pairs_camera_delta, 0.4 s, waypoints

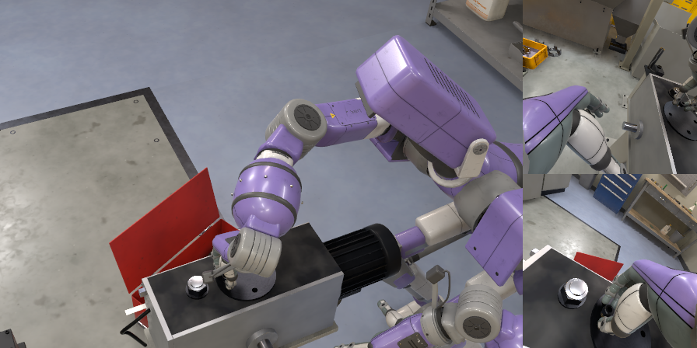R -67 198 1276, -4 71 71, -34 -68 65, 20, tips 15 29 125, 24 65 126, 6 64 126, -10 40 66. L 178 275 1168, -41 0 91, 69 -66 31, 96, tips 15 12 123, 21 -106 124, 4 -106 125, -13 -107 122. Camera 1690, 4 -70 -71

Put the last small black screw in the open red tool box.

R: position x=-1 y=+0 z=-3 rotation rx=-0.7 ry=+6.5 rz=+7.1 grip=-1 thumb thumb_x=+0 thumb_y=+0 thumb_z=+0 index index_x=+0 index_y=+0 index_z=+0 middle middle_x=+0 middle_y=+0 middle_z=+0 ring ring_x=+0 ring_y=+0 ring_z=-1 | L: position x=+0 y=+0 z=+0 rotation rx=+0.0 ry=-0.1 rz=+0.1
